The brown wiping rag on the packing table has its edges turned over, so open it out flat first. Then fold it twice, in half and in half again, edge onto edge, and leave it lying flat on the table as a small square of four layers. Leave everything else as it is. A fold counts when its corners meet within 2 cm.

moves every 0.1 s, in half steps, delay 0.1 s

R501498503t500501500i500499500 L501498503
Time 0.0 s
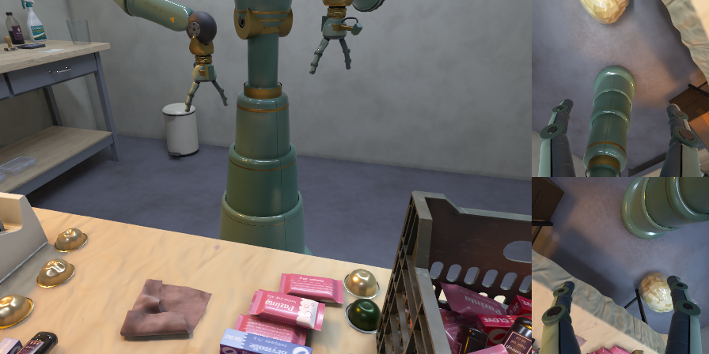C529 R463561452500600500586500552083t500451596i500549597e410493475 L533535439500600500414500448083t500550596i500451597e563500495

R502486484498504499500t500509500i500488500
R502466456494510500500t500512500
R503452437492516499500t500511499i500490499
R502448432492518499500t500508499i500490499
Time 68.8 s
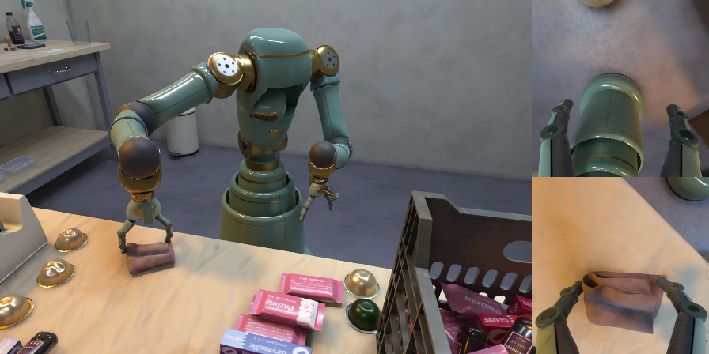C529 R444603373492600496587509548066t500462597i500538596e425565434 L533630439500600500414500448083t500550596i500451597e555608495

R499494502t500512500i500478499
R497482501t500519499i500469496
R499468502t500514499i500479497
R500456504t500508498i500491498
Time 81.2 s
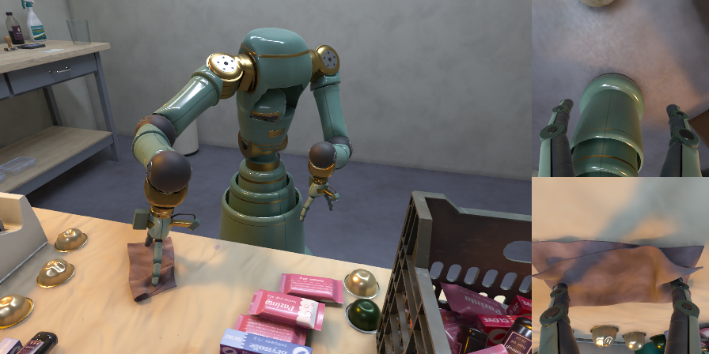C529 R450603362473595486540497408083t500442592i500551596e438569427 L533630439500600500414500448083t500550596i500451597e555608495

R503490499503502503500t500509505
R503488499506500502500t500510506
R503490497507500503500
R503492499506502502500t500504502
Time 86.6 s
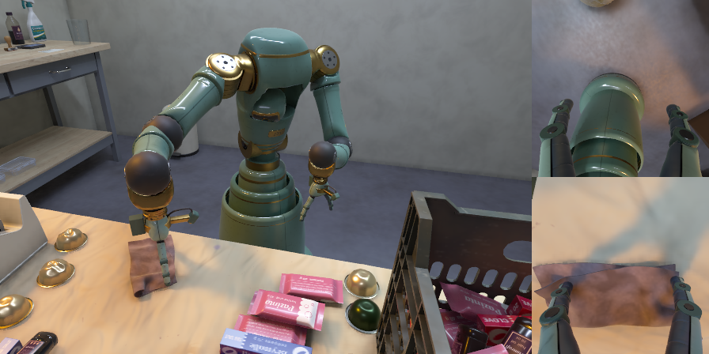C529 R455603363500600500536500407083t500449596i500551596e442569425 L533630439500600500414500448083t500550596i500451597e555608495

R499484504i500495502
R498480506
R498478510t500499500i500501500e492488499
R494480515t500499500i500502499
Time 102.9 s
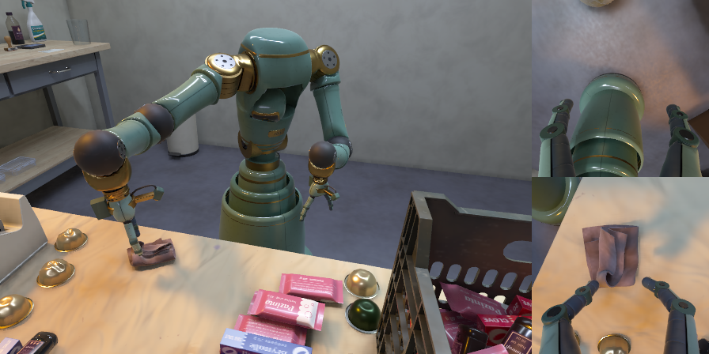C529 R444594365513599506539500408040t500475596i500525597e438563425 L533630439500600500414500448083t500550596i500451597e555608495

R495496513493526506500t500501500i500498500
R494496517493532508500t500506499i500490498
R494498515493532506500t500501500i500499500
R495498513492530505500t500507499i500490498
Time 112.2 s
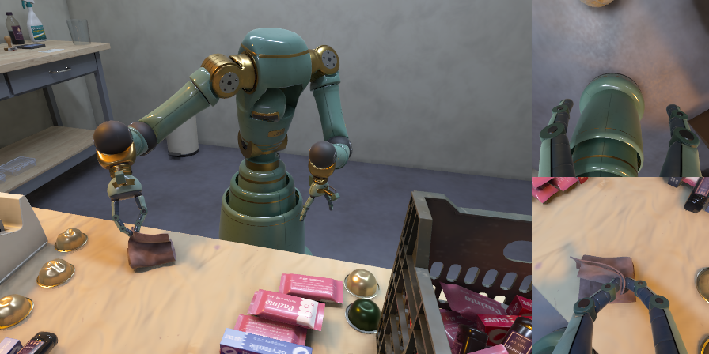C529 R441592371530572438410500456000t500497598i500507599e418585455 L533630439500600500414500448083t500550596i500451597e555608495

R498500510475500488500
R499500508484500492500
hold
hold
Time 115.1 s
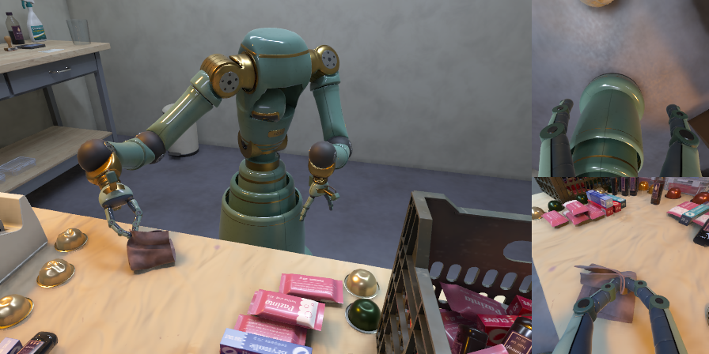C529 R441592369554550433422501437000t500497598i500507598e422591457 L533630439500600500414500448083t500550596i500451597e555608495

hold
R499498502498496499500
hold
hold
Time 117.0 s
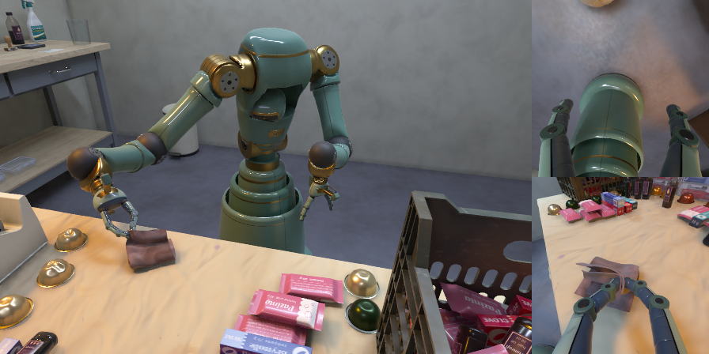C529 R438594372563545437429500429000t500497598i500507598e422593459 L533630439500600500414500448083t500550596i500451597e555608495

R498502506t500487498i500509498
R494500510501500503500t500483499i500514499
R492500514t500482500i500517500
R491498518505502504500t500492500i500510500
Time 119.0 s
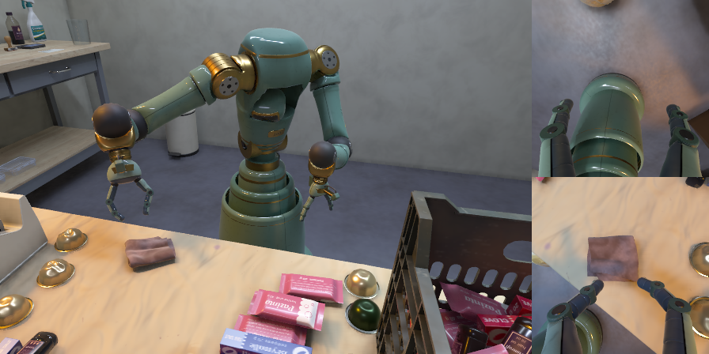C529 R439590379521585452408502462031t500479596i500521597e413576456 L533630439500600500414500448083t500550596i500451597e555608495

R499536513512538507500
R501536509509524505500
R500534504504512501500
R501528503
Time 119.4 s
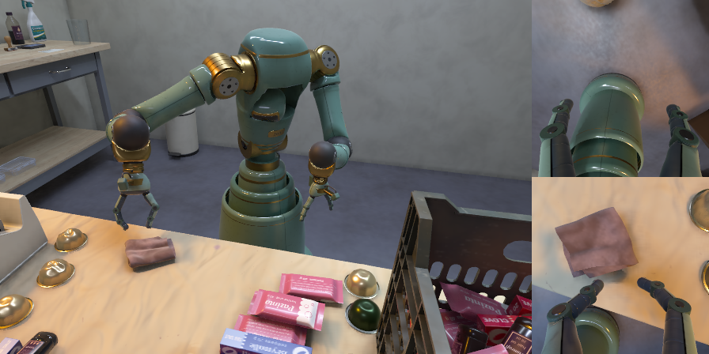C529 R438598381504590458401500489031t500479596i500521597e413576456 L533630439500600500414500448083t500550596i500451597e555608495

R504518500
R508508497
R508502495
R508498495
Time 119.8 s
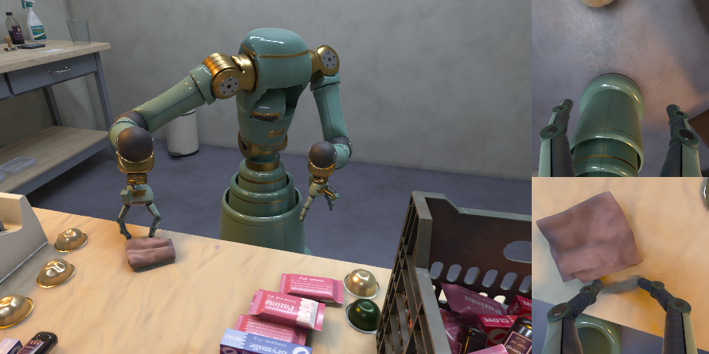C529 R439603380504591458400500491031t500479596i500521597e413577455 L533630439500600500414500448083t500550596i500451597e555608495

R510496497
R510494497
R510494497
R508494497e500484489
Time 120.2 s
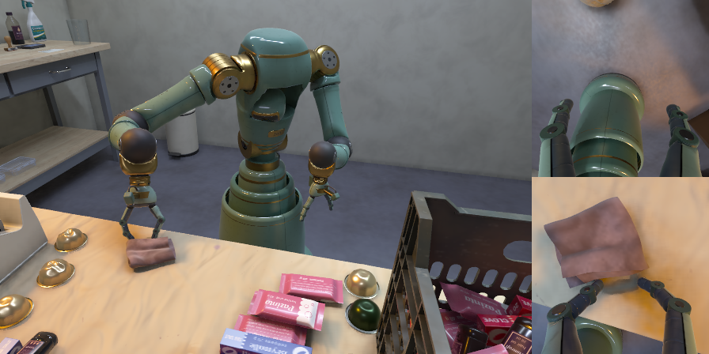C529 R441603379504591458400500491031t500479596i500521597e414576454 L533630439500600500414500448083t500550596i500451597e555608495

hold
R503498503
hold
hold
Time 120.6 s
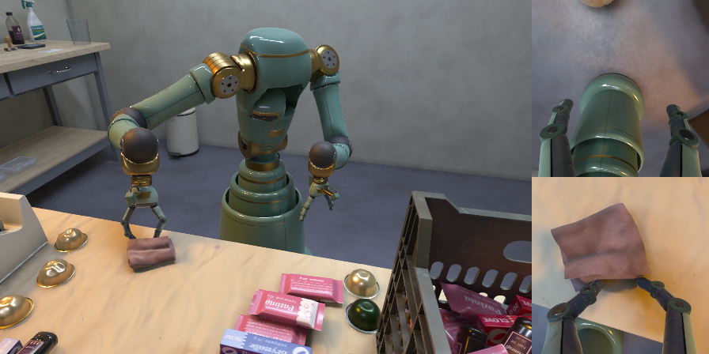C529 R442602378504591458400500491031t500479596i500521597e413574453 L533630439500600500414500448083t500550596i500451597e555608495

R497496507
R493496512
R492496514
R493496512
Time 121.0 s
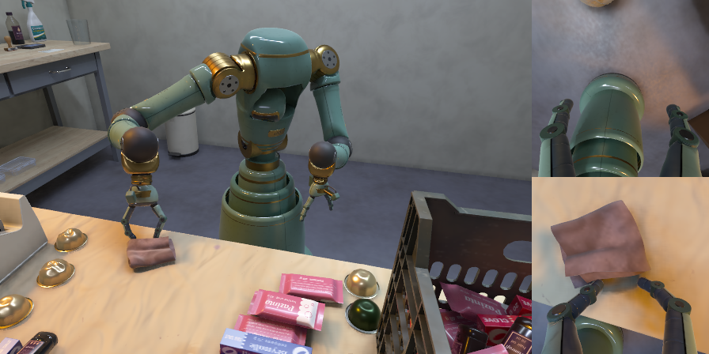C529 R441602379504591458400500491031t500479596i500521597e413575454 L533630439500600500414500448083t500550596i500451597e555608495

R494494510500496500500
R492492510500490500500
R489488506500482500500
R488486504500478500500
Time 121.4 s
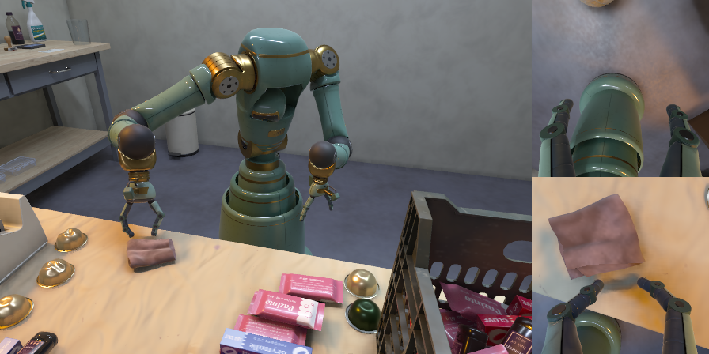C529 R440601381505591458401500488031t500479596i500521597e413576456 L533630439500600500414500448083t500550596i500451597e555608495

R490490503500486500500
R497494503
hold
hold
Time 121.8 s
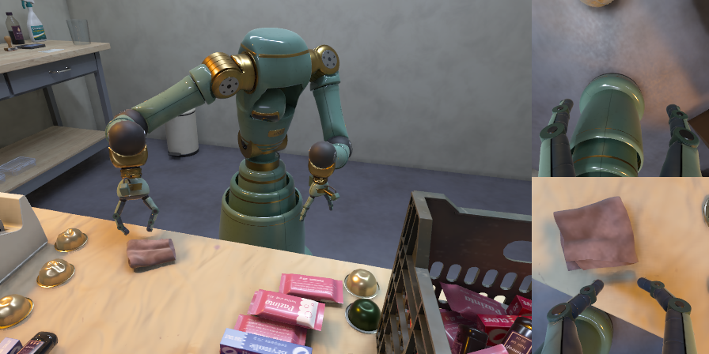C529 R438600381510591459403500478031t500479596i500521597e412576456 L533630439500600500414500448083t500550596i500451597e555608495

R512478492500496511500
R524462481504494519500
R529470475507494520500
R525484473508496518500
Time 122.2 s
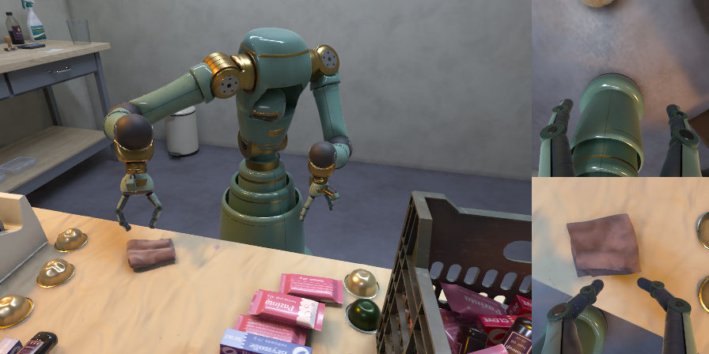C529 R441595378503592461404492475031t500479596i500521597e412570452 L533630439500600500414500448083t500550596i500451597e555608495

R521490474508498518500e513356449
R515490472508500518500e543326444
R521490463511500521500e581350435
R539494455515498523500e609406422
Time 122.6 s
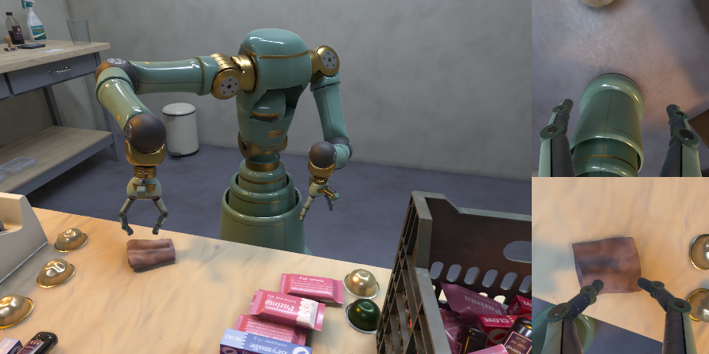C529 R445594371490594467406481473031t500479596i500521597e417543441 L533630439500600500414500448083t500550596i500451597e555608495

R541502456514496520500
R533506464511496517500
R521512478506498511500
R512518492502498505500
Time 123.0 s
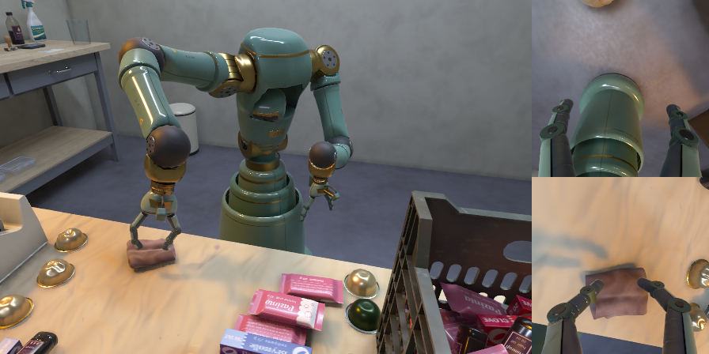C529 R452595362477594476410470469031t500479596i500521597e436530428 L533630439500600500414500448083t500550596i500451597e556608495

R501516503
R496512509
R494508515
R496504516
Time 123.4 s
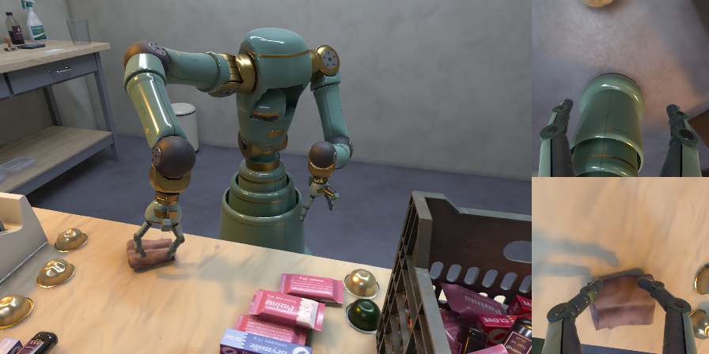C529 R452599362477594476410469468031t500479596i500521597e439532426 L533630439500600500414500448083t500550596i500451597e556608495

R496500516
R494498515
R496498511
hold
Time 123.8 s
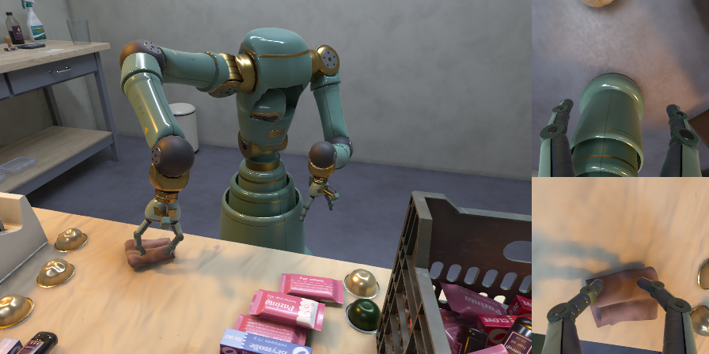C529 R451599365477594476410470468031t500479596i500521597e437531427 L533630439500600500414500448083t500550596i500451597e556608495

hold
R501496503
R500486504
R500474506
R492470510499500497500
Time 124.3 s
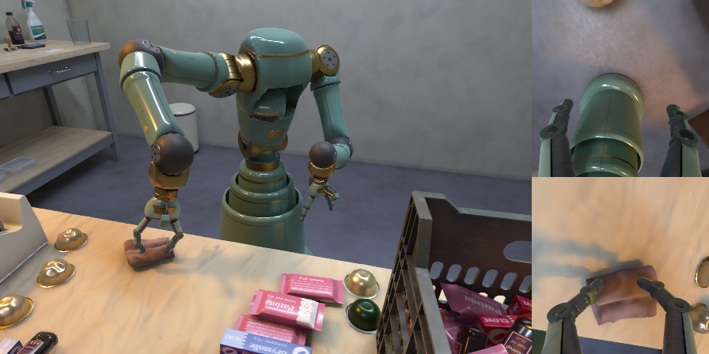C529 R451598365477594476410470468031t500479596i500521597e436531428 L533630439500600500414500448083t500550596i500451597e556608495

R483472515495498490500
R465476529492496477500
R452482541489496468500e393572572
R457492544489494468500e403632574
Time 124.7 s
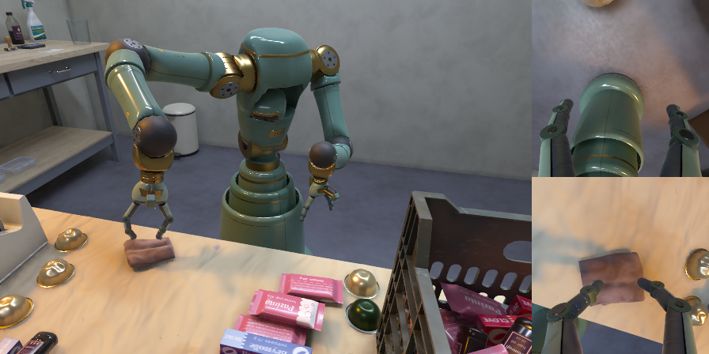C529 R446593369488595472408479467031t500479596i500521597e427532434 L533630439500600500414500448083t500550596i500451597e556608495

R469498535489492472500e445678560
R475502531490494475500e486672548
R467506535490498475500
R472506528492498482500
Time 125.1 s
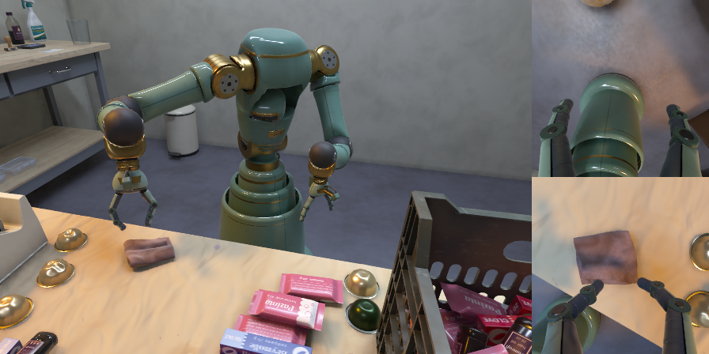C529 R439593376509593464407496464031t500479596i500521597e413565448 L533630439500600500414500448083t500550596i500451597e556608495

hold
hold
hold
R501514509498516499500
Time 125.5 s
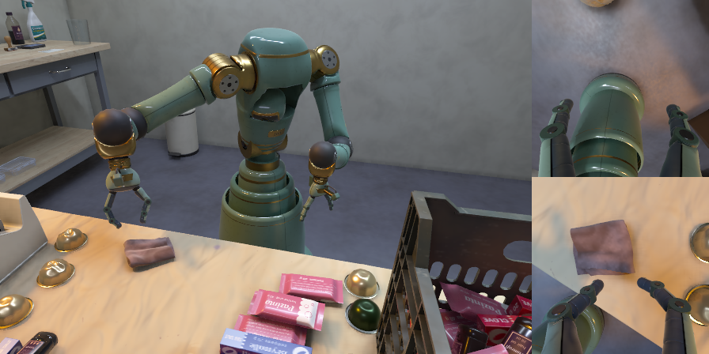C529 R437593378515591462407500464031t500479596i500521597e414574452 L533630439500600500414500448083t500550596i500451597e556608495

R501530513498530499500
R503534514498530499500
R503530510498526499500
R504524506498522499500
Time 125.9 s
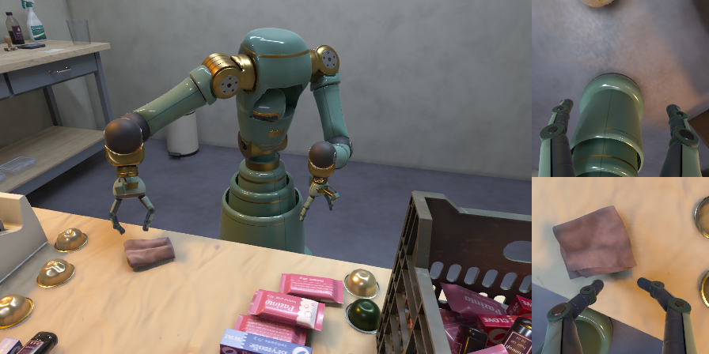C529 R437599380508591459402500481031t500479596i500521597e414578455 L533630439500600500414500448083t500550596i500451597e556608495

R506518502500516500500
R507510498500508500500
R508502497
R510498497
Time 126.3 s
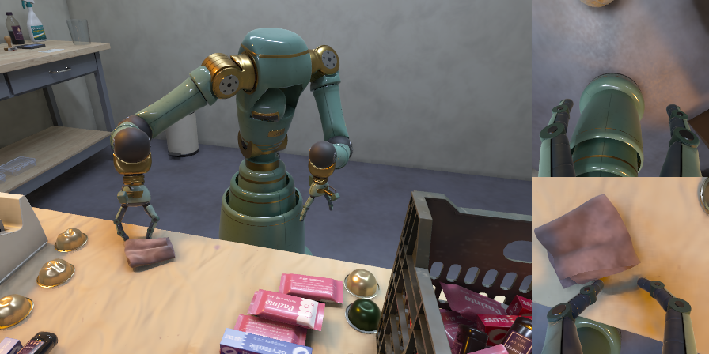C529 R438603380504591458400500491031t500479596i500521597e415580455 L533630439500600500414500448083t500550596i500451597e556608495

R510498497
R511496500
R512494502i500499500
R511494504
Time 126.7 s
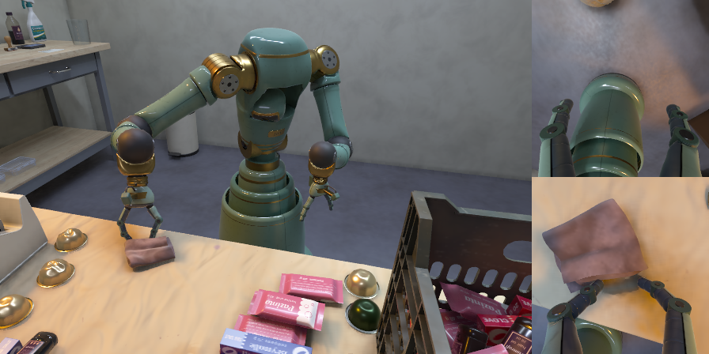C529 R440603379504591458400500491031t500479596i500521597e415579454 L533630439500600500414500448083t500550596i500451597e556608495

R509494504
hold
R503496503
hold
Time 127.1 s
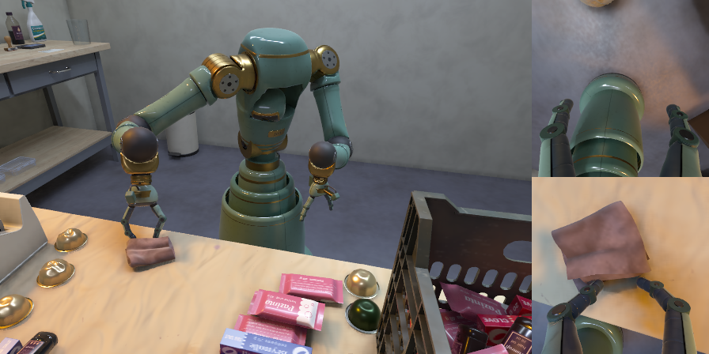C529 R441602379504591458400500491030t500479596i500520597e415579453 L533630439500600500414500448083t500550596i500451597e556608495

hold
hold
R502498505
R504498506
R503496510
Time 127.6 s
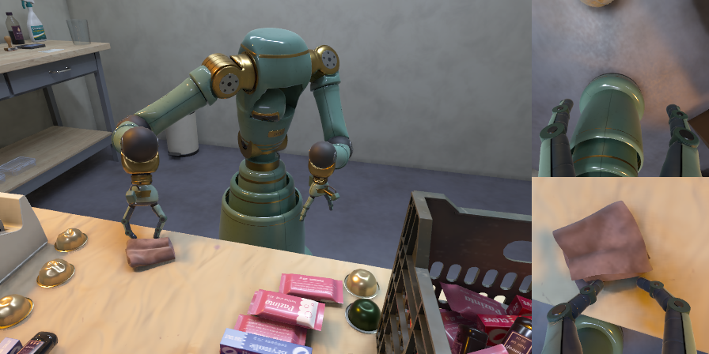C529 R442602379504591458400500491030t500479596i500520597e415579453 L533630439500600500414500448083t500550596i500451597e556608495

R501492515
R494486517500496500500
R489480513499490502500
R484474507500484500500
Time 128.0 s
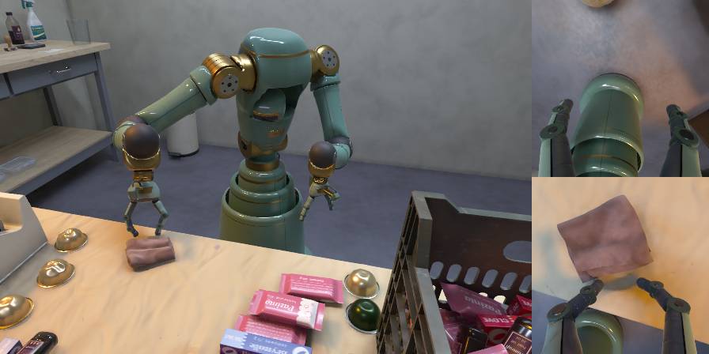C529 R441601381504591458401500490030t500479596i500520597e415580455 L533630439500600500414500448083t500550596i500451597e556608495

R483468500500478500500
R481466495502472501500
R481468493504472501500
R489478496502484501500
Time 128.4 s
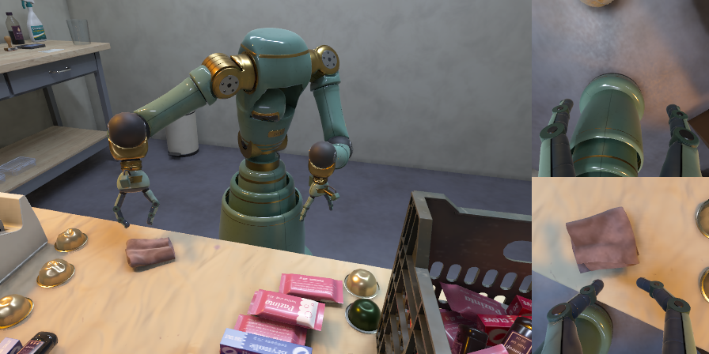C529 R438595381511591460403500474030t500479596i500520597e414577455 L533630439500600500414500448083t500550596i500451597e556608495

hold
hold
hold
R504468517507500503500t500488500i500512500
